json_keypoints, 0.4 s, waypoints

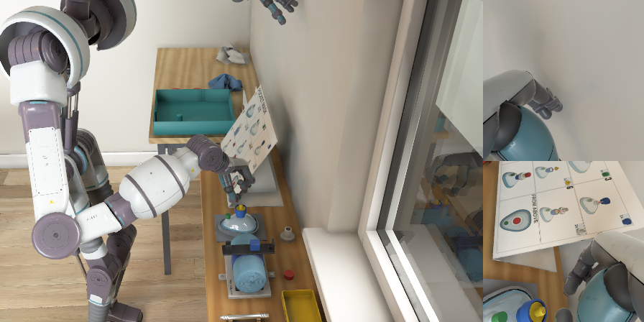R 562 -103 129, 37 -7 -93, 32 94 6, 9, tips 24 37 133, 26 79 136, 9 55 93. L 624 168 637, 82 -6 -57, -11 -99 -4, 119, tips 21 13 152, 30 -130 154, 6 -130 154. Camera 773 -1442 1131, -14 83 -54, 98 19 4
{"right": {"points": [517.2, -94.1, 240.1, 557.2, -116.3, 128.2, 566.7, -88.7, 129.9], "thumb": [24.2, 37.3, 133.5], "index": [26.0, 79.2, 135.7], "middle": [8.8, 54.7, 92.7]}, "left": {"points": [525.5, 176.0, 704.9, 616.5, 99.3, 633.6, 631.4, 237.4, 639.6], "thumb": [21.4, 13.5, 151.9], "index": [29.9, -129.6, 153.6], "middle": [5.8, -130.1, 154.5]}}

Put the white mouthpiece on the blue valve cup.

{"right": {"points": [517.9, -94.0, 240.6, 554.6, -125.9, 128.1, 570.8, -78.8, 131.1], "thumb": [24.2, 20.6, 148.5], "index": [26.0, 100.2, 152.7], "middle": [6.8, 59.7, 118.7]}, "left": {"points": [525.4, 175.8, 705.3, 616.4, 99.1, 634.0, 631.3, 237.2, 640.1]}}
